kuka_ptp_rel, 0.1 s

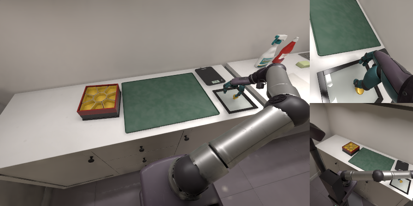R joints 76 62 40 47 0 80 -94, 439 -478 77, -3 -2 -100, 77 64 -3, 52, tips 15 13 124, 24 80 125, 6 80 125, -10 40 66, -21 39 60. Torso joints 672. Base. Camera 15 132 653, 62 -14 -77, -23 -97 0

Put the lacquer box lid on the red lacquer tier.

PTP_REL {A1 0.04, A2 -0.06, A3 0.01, A4 0.10, A5 0.01, A6 -0.04, A7 0.00}
GRIP(51.6)
SET_base({forward -0.4, left -13.4, turn_left 0.02})
